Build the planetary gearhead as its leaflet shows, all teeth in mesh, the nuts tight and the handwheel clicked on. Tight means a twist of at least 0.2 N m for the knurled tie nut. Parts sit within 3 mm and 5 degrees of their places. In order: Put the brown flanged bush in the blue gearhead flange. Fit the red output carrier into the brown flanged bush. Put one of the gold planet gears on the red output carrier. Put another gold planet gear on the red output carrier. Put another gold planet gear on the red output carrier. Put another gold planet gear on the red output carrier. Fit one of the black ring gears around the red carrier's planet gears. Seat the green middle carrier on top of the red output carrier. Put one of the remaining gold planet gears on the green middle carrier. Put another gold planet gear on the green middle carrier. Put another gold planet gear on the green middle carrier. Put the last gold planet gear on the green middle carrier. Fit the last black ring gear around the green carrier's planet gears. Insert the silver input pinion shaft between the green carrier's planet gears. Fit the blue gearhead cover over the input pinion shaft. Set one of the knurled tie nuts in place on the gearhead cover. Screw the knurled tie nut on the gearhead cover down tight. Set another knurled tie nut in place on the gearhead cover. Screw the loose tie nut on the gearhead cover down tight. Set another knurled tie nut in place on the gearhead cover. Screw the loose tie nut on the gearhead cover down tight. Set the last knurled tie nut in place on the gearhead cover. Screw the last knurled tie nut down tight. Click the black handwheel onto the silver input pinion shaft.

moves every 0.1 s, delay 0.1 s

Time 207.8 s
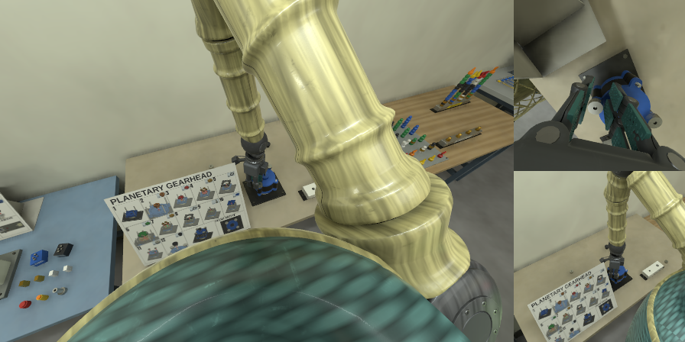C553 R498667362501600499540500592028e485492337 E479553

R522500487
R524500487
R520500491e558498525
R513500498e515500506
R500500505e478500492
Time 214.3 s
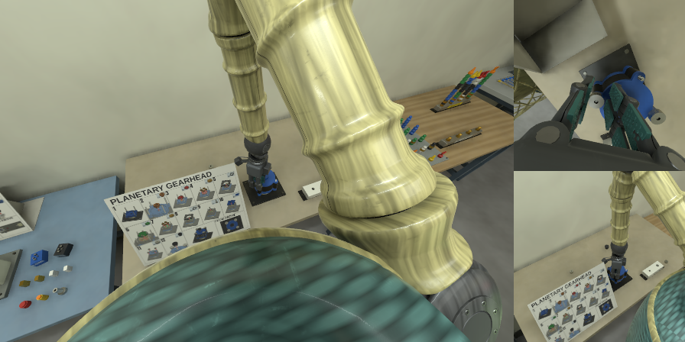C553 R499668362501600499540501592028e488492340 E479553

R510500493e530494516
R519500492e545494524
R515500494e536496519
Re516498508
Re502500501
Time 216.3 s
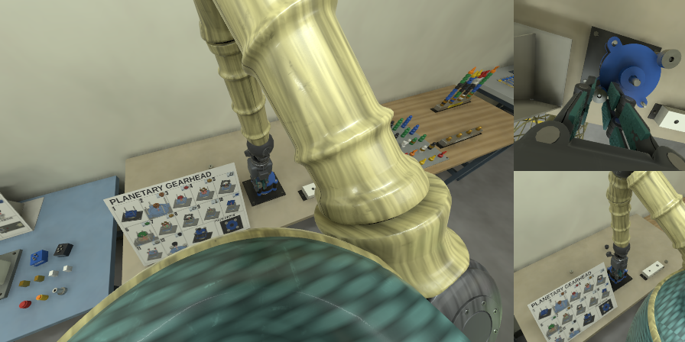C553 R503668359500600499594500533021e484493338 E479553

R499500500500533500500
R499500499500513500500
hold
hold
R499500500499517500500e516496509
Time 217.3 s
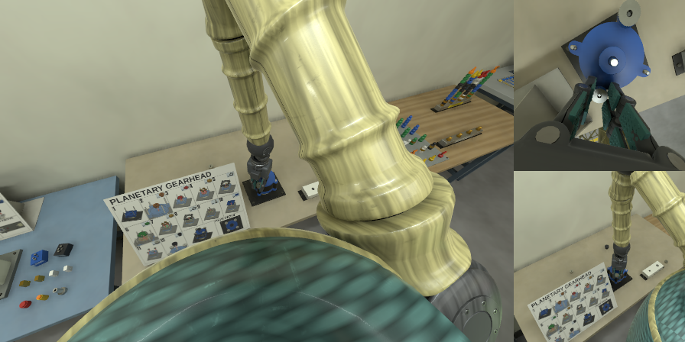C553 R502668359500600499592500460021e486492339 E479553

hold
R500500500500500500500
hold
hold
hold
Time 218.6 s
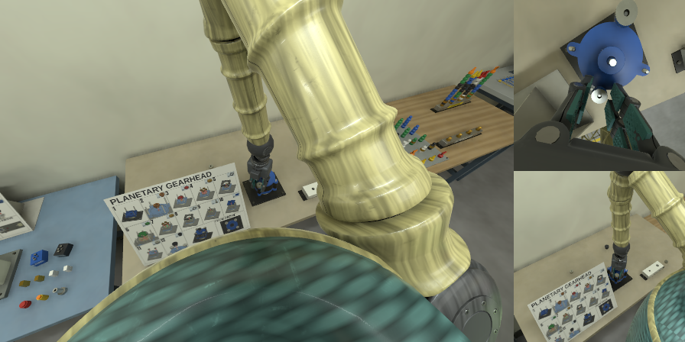C553 R503668359501600499591499458030e486493339 E479553

R500498500
R500490499
R501483499
R507480501500498500500
R517481503500494500500e509486492
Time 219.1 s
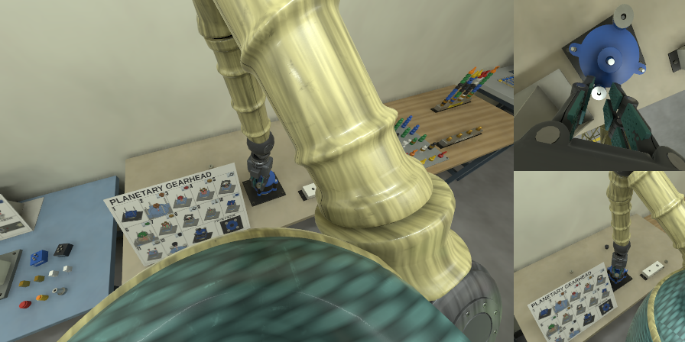C553 R503664359501600500591499458026e483490334 E479553

R532487507500485500500e536485513
R545495509500477500513e553489527
R552501511500473500500e555496531
R551505510500472500500e557500531
R549508509500472500500e556505530
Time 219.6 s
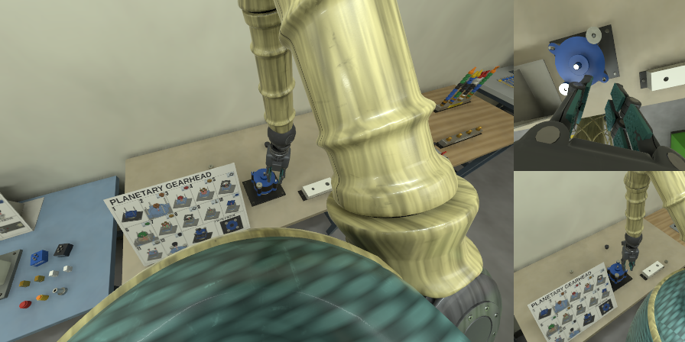C553 R521659363500600500599500489039e502484341 E479553

R549511509500473499500e555508527
R549514510500473499500e561510525
R548515510500473499500e567511523
R548516510501473499500e566513519
R549516510501472499500e562515516
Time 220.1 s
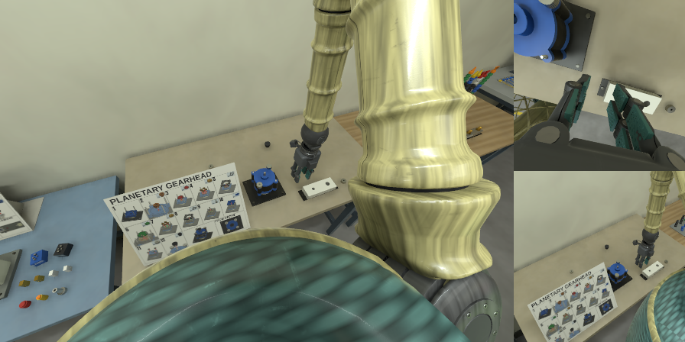C553 R548665368500600499592501540039e537488356 E479553

R549516510500472500500
R549516510500472500500
R549517510501472499500
R549516510501472499500
R549516509500472499500
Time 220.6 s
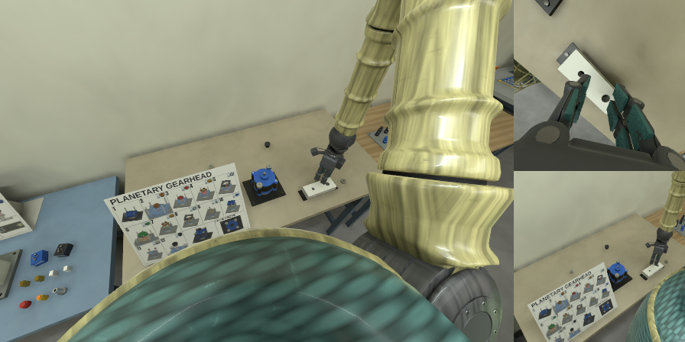C553 R576675374500600499558501582039e566497362 E479553

R548516509500472500500
R543515508500475500500e531517503
R538512507501479500500e522515503
R527508506501484499500e516511501
R516505504501490499500e512507500
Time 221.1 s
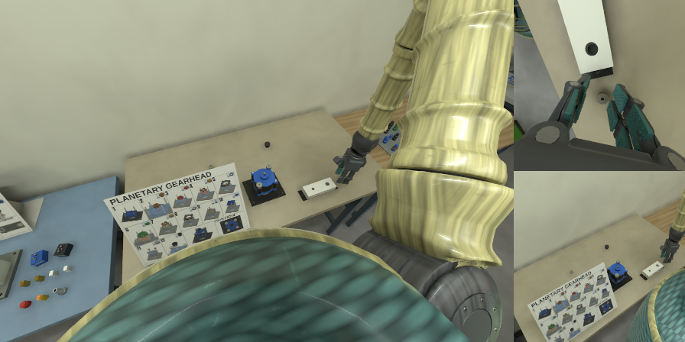C553 R600683379499600499512501599039e583507365 E479553

R507502501500495499500e506503500
Re501501500
hold
hold
hold
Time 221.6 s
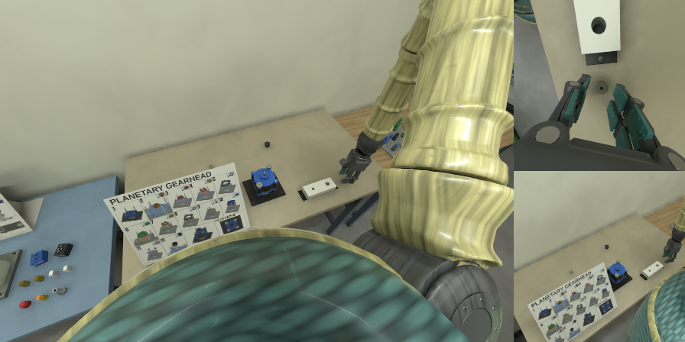C553 R605685380500600499502501600039e587509365 E479553

hold
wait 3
R499506501
R500512502
R500516502
R500515501501500501500
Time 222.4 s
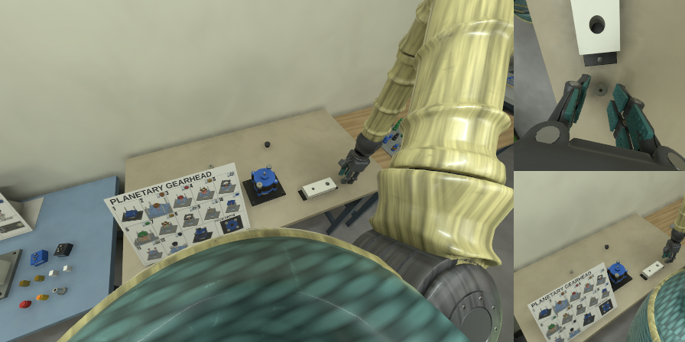C553 R605687381501600499502501600039e587511366 E479553

R500512500
R500507499
hold
hold
R499499500
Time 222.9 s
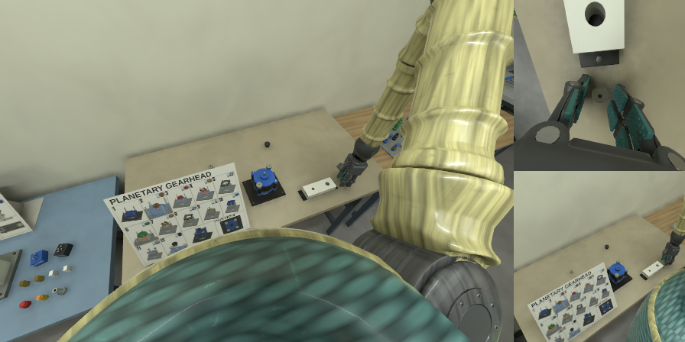C553 R605693381500600500502500600039e592516367 E479553

R500500500500500500461
hold
hold
R499499499
hold
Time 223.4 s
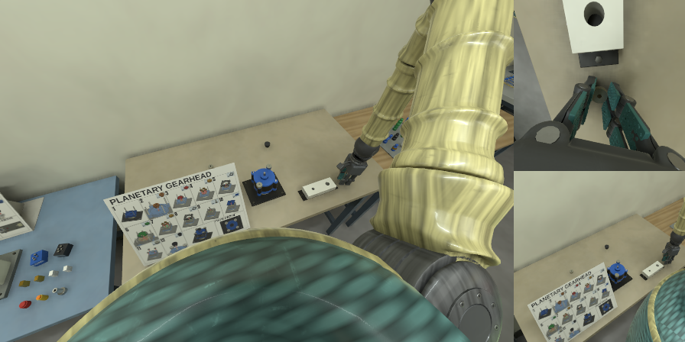C553 R605693381500600500502500600021e592516367 E479553

hold
hold
hold
R499491500
R498482500500499500500
R490477499500492499500e478480497
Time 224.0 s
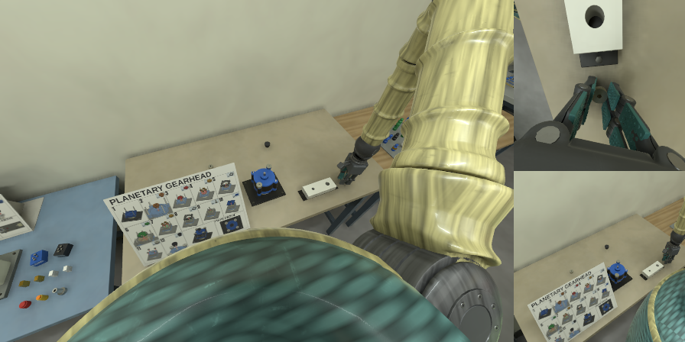C553 R605691381500600500502500600021e591515366 E479553

R479477498500485499500e472479498
R465478499500477500500e467479498
R456480499499471500500
R452482498499469500500
R450482497500468500500
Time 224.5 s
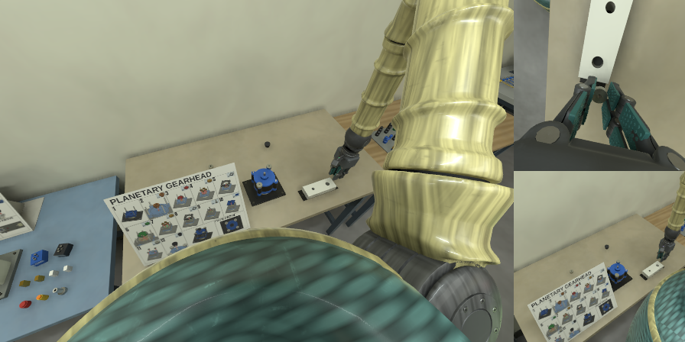C553 R589679380501600499463501593021e576504365 E479553

R450482497500468500500e459482494
R451482498500469501500e454483494
R450483498499469501500e455484492
R450482498500468500500e454484489
R450482498500468500500
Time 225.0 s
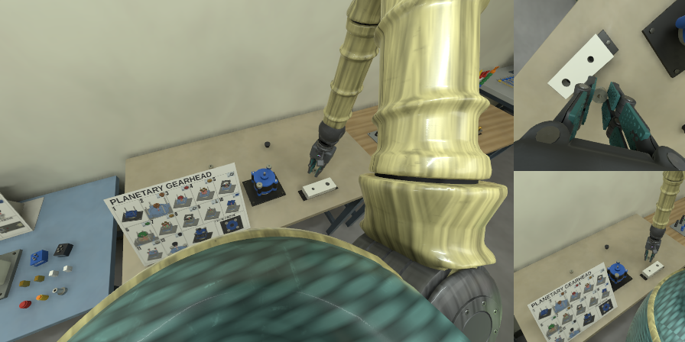C553 R562670379501600499417501555021e553494362 E479553

R450482498500469501500
R451483497499469501500e455487482
R451483498499468501500e450488480
R450485498500469500500e453490479
R448488498500469500500e456492479
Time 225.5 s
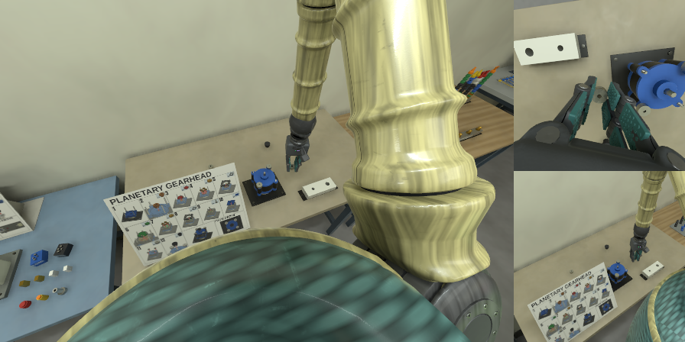C553 R535660378501600499400501498021e526486352 E479553

R448492498500468501500e460496481
R448495499500468501500e461499482
R450498498500470501500e466502485
R451501498499471501500e473504488
R459506498499477501500
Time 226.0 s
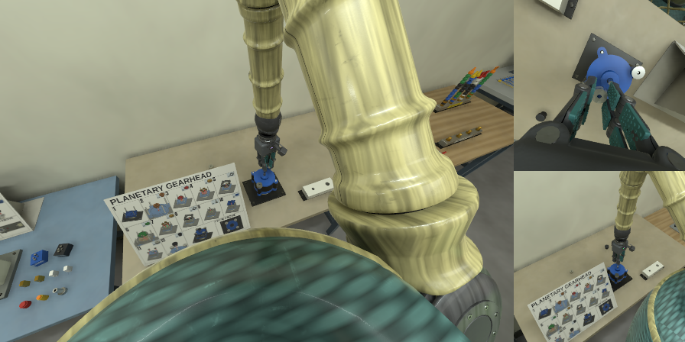C553 R507657377501600500419500442021e502485341 E479553

R471512499500485501500
R484514500500492501500
R495513500
R499507500
hold
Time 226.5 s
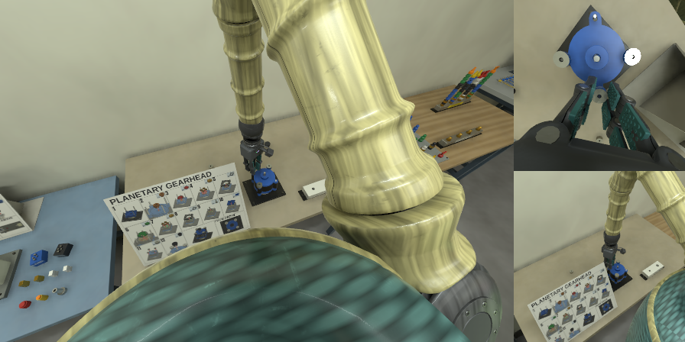C553 R495663377500600499432499427021e495490342 E479553

hold
hold
hold
hold
R501500500
R501500500
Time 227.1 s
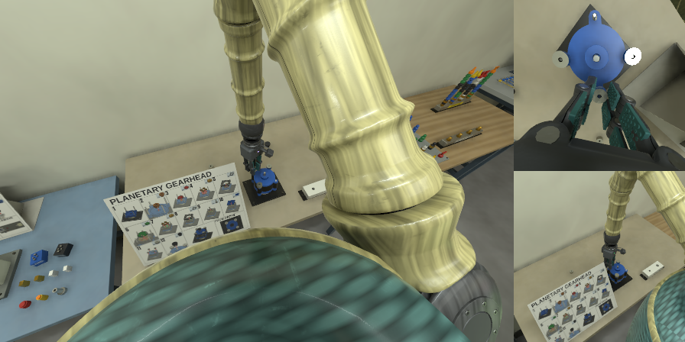C553 R495663377500600499432499427021e495490343 E479553

hold
hold
R500501501
R500503501
R501505501
R501505501e495504502
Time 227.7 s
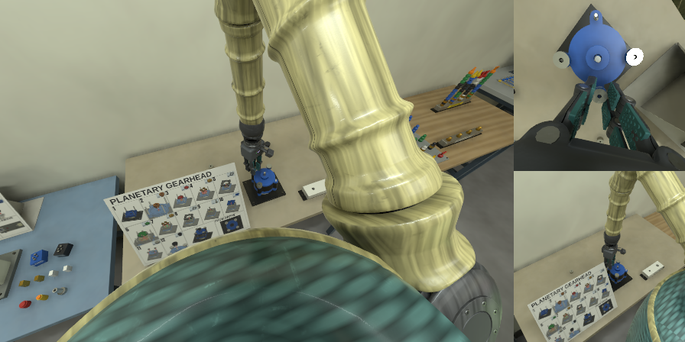C553 R496664377500600499432499427021e495491344 E479553

R500504500501500500500
R500500499500500500500e502500501
Re502500500
R500500501500500500500
hold
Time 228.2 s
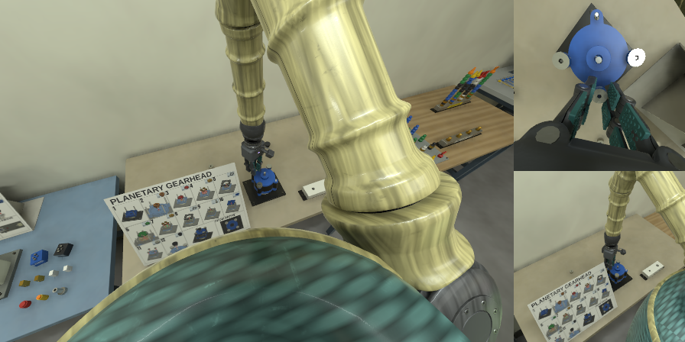C553 R496665378500600499432499427021e495492344 E479553

hold
hold
R499498499500500499510
R498497499501500499507
R497497499
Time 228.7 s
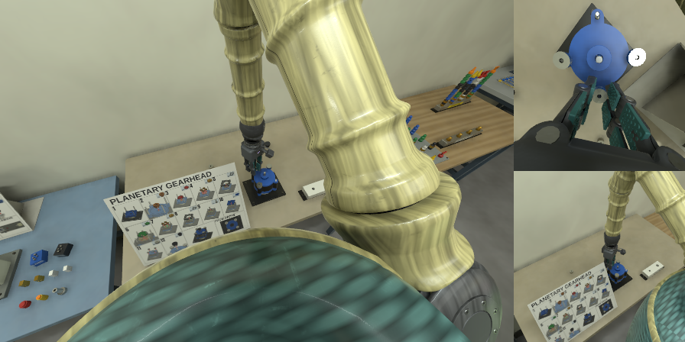C553 R496665378501600499432500427027e493491343 E479553

R499499499500500500500
R500500500
hold
hold
hold
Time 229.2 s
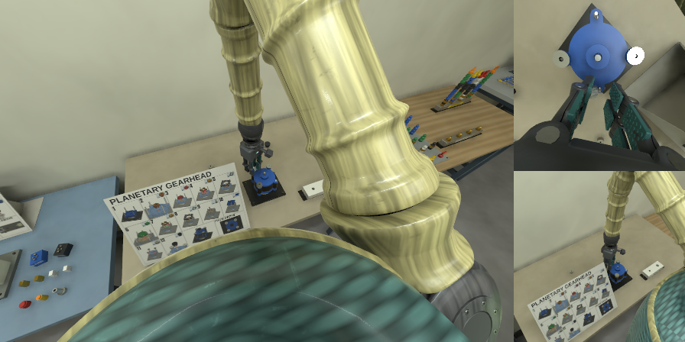C553 R495664377501600500432501427028e492491342 E479553

hold
hold
hold
hold
R499500501
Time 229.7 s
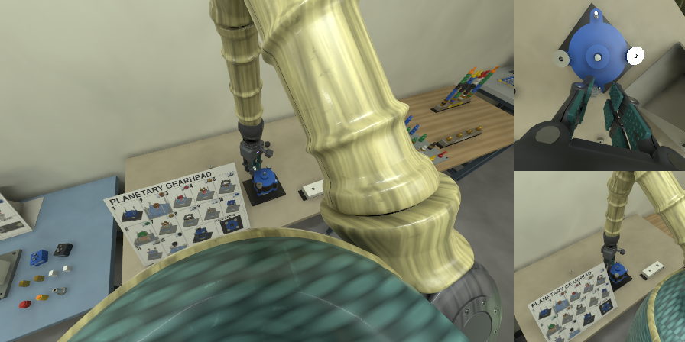C553 R495664377501600500432501427028e493491342 E479553

R498501502
R499502501
R500503500
R500504499
R500505499
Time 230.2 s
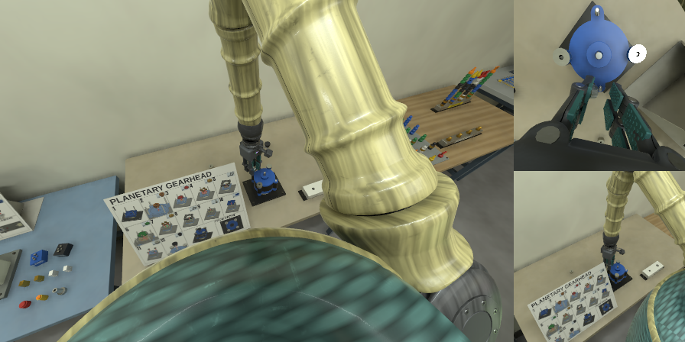C553 R495665378501600500432501427028e492492343 E479553

R500504500
R500503500500504500500
R500502500500523500500e495503500
R500500501500543500500
R500500501500552500500
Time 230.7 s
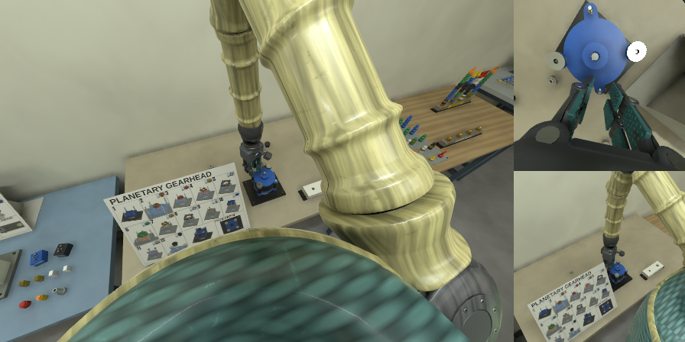C553 R495667378501600500422500438028e491494344 E479553

R501500500500553500500
R501500500500551500500e473508485
R501500500500547500500e483505490
R501500500500532500500e492503496
R501500500500513500500
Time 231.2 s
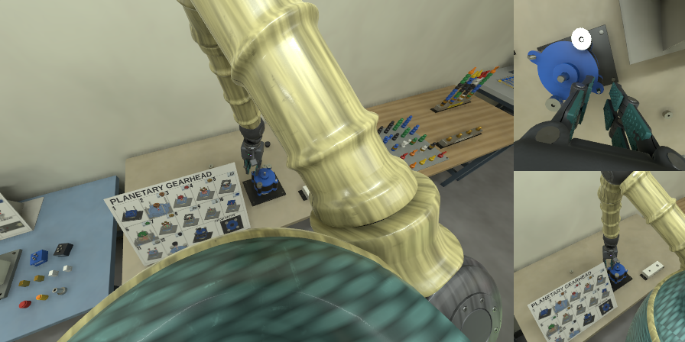C553 R496667378500600499404501529028e479497337 E479553

hold
hold
hold
hold
R494499488500500499500e507493500
R489499479e514488500
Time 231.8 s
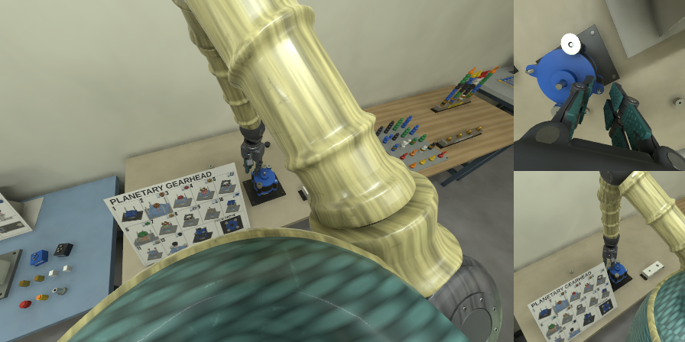C553 R496667378500600499408501540028e478498337 E479553

R495499483e517490504
R505499493e516494507
R510499508e511499509
R510500519e505504508
R510500523e502506507
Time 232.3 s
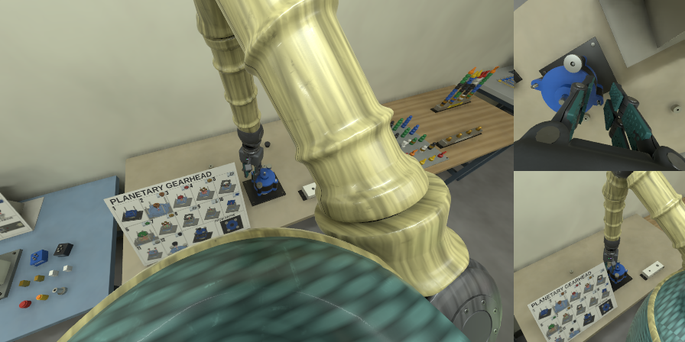C553 R495667374501600499408501540028e485494340 E479553

R509500522e500507506
R502500515501500500500e496505502
R494500506
R490500492
R489500481
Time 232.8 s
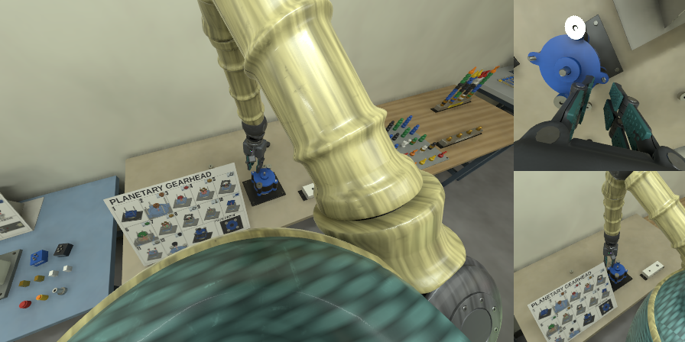C553 R497667383501600499408501540028e484497341 E479553

R490500476
R491500477
R498500484
R505499495
R510500508
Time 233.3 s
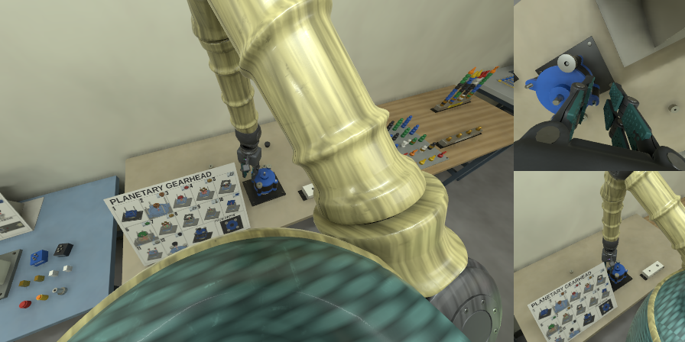C553 R493667372501600500408501540028e483494338 E479553

R511500519
R511500523
R508500522e503506507
R502500515
R495500506
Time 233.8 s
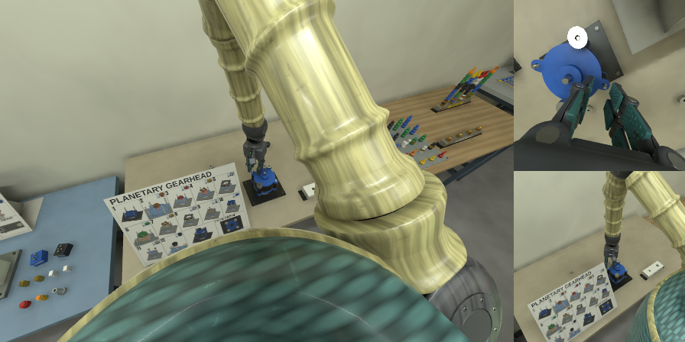C553 R499667381501600499408501540028e486496342 E479553

R490500492
R488500481
R489499476
R491499477
R498500484
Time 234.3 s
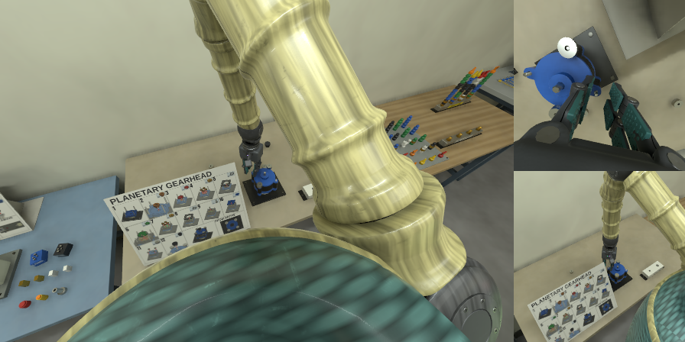C553 R494667376501600500408501540028e483495339 E479553

R505500494
R510500507
R511500519
R511500524e504506510
R509500523
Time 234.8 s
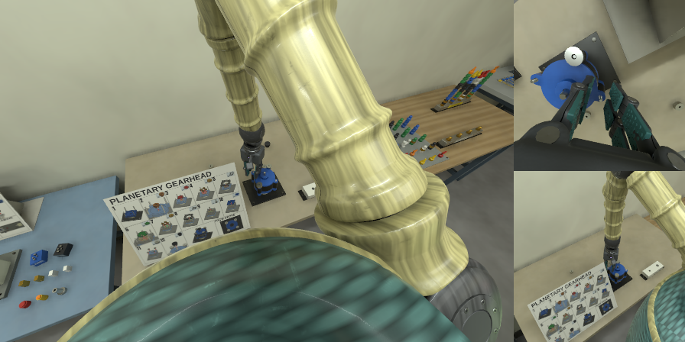C553 R496667376501600500408501540028e485495340 E479553

R502500516
R494500505
R490499491
R489500481
R490500476
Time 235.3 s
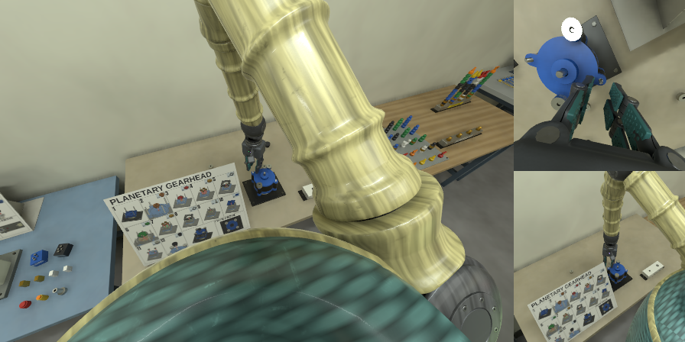C553 R496667381501600499408501540028e483497341 E479553

R491500477
R498500484
R505500494
R509500508
R511500519
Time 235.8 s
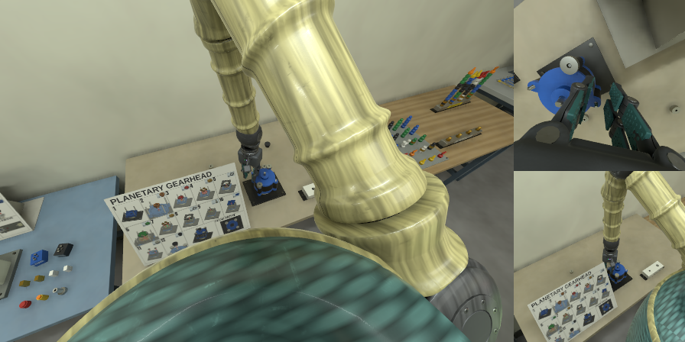C553 R494667372501600500408501540028e485494339 E479553

R511500524
R509500522e503506507
R502500515e499505503
R494500506e494503498
R492499491
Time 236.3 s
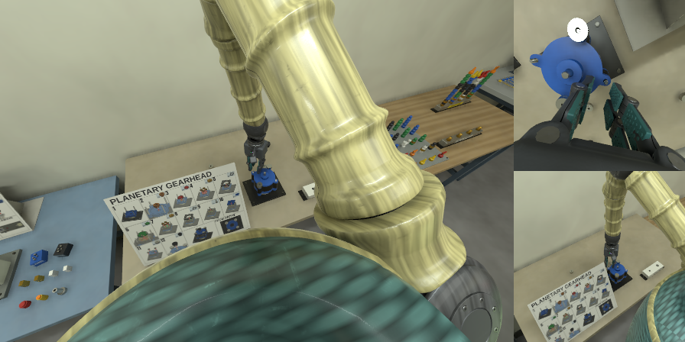C553 R499667382501600499408501540028e485497342 E479553

R493499481
R497500485
R499500494
hold
hold
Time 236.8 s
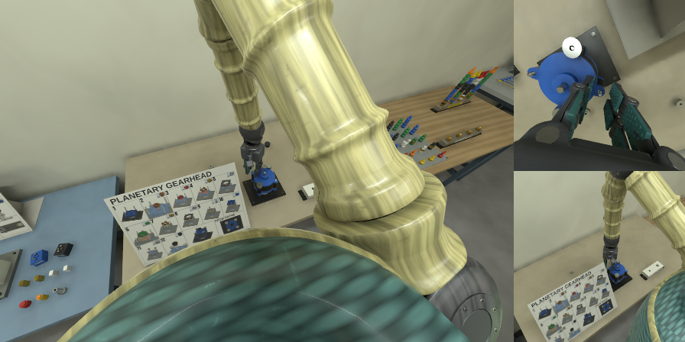C553 R496667377501600500408501540028e484495341 E479553

hold
hold
hold
hold
R499491499
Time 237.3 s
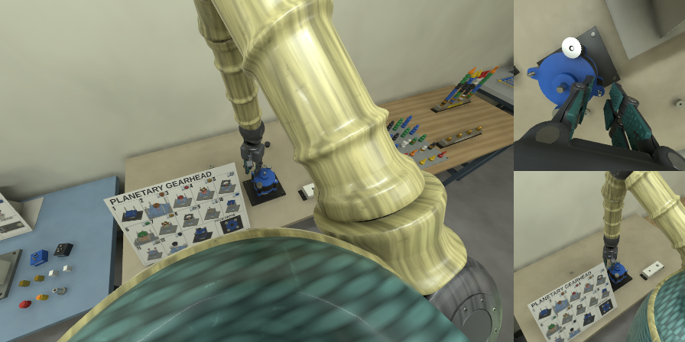C553 R496667377501600500408501540028e484495340 E479553

R499482499
R500476499500496500500
R501475500499491500510e503483484
R503482505498489500500e507488492
R506491511498489500500e507496501
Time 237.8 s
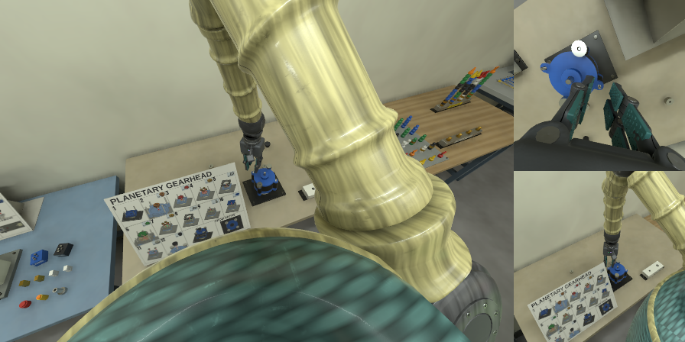C553 R496658377501600500406501534028e484489333 E479553

R510497519498488499500e509502510
R514499526499485499500e513505517
R517500529498483500500e515506519
R518500530498483500500
R517500529499483500500
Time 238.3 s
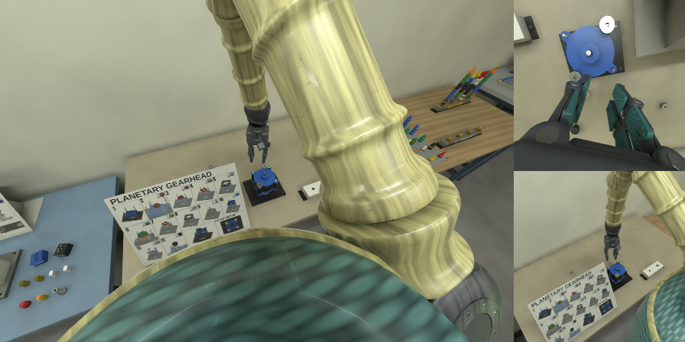C553 R502656388502600496400502508038e490490339 E479553

R515499527499484500500
R512501522499487500500e509508513
R508505515499490500500e500510510
R504515507499489501500e500514512
R500526502499489501500e497520515
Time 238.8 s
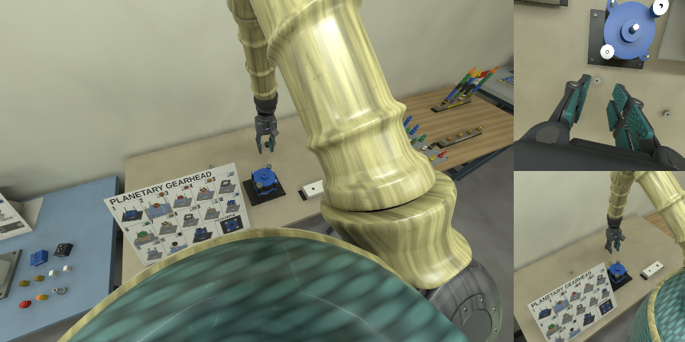C553 R509657401503600493402501481038e495494347 E479553

R500539500500494500500e493530520
R500546500500498500500
R500545499
R500539499
R500527500
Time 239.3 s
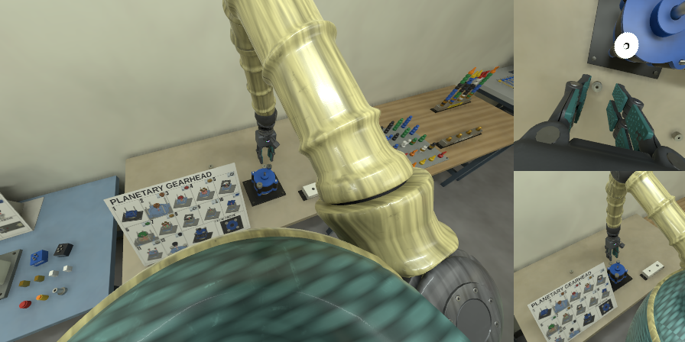C553 R510677402503600492404500471038e494510358 E479553

R500516499
R500507499
hold
hold
R498502506501500500500
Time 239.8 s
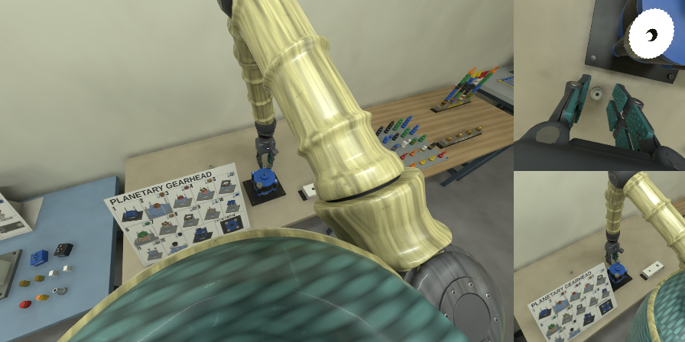C553 R510686402503600492404500471038e495517362 E479553

R496505512502500500500
R496507515502500500500
R497509514502500501500
R498511509502500501500e507510508
R499512503e506509507
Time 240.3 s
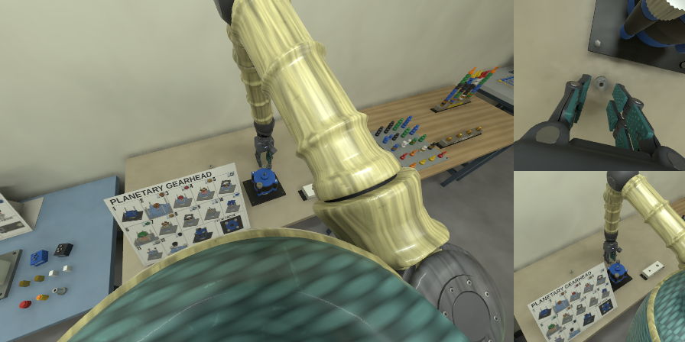C553 R509689408502600495404500471038e495520364 E479553

R499510500
R499506499
R499503500
hold
hold
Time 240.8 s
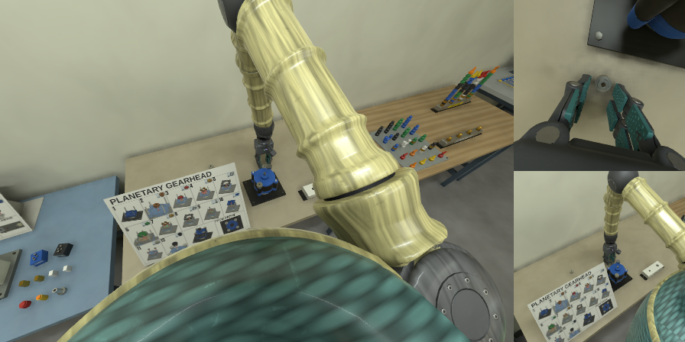C553 R508693409502600496404500471038e496524367 E479553

R500499499500500500462
hold
hold
R500500500
hold
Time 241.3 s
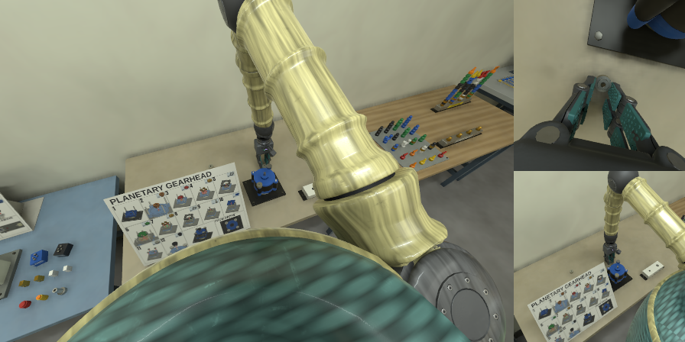C553 R508693409502600496404500471024e496524367 E479553

hold
R500490500500498500500
R501481501501495500500
R503480502502490501500
R506485503502485501500e510486498
R507491503504483502500e515488501
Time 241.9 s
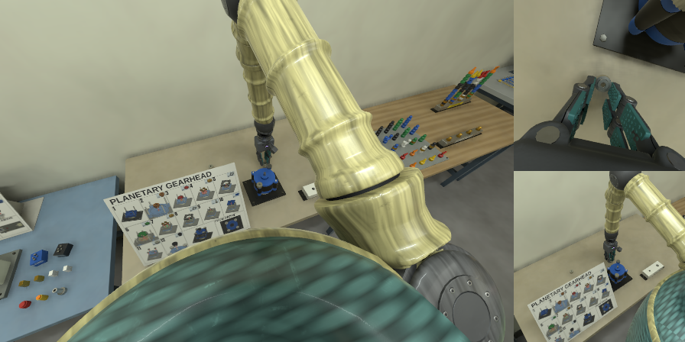C553 R509687409501600498407500463023e498518365 E479553

R506494503506484504500e528488505
R506495502507485505500e545487510
R507496501507485505500e556488513
R507496502507485506500e565491514
R506497502507485507500e573496513
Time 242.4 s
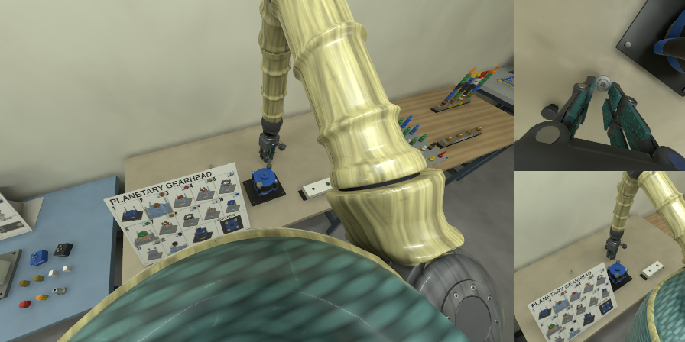C553 R512684411494599508423501437023e516512368 E479553

R506497501507486508500e581502512
R506497500507486509500
R506497501506486509500
R507498501506487509500
R507498501505487510500
